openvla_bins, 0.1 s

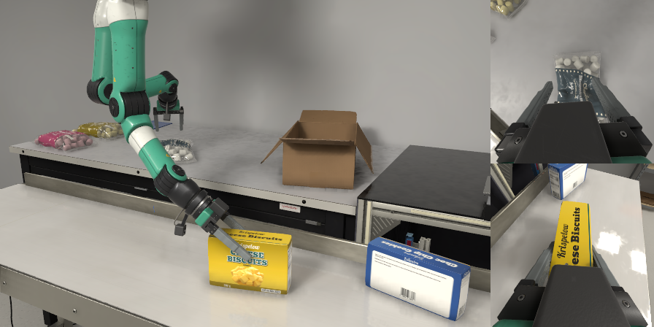R 10 198 1106, 76 65 -2, -25 26 -93, 61. L -294 -139 1834, -10 58 81, 98 -6 16, 80. Base. Camera 581, -1 -96 -27

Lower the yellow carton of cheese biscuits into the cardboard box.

128 123 127 128 128 128 189 128 128 128 128 128 128 255 128 128 128
